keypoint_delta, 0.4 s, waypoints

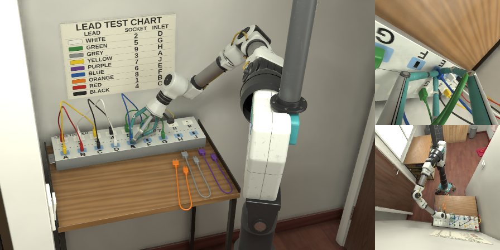R -178 1230 1729, -56 81 -15, -75 -57 -34, 8, tips 0 -4 195, 13 8 198, -13 1 198. Base. Camera 2116, 2 56 83, 100 -3 0

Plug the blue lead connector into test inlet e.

R498501500495495496506503501t500501499i483491493m517496494 B500500500
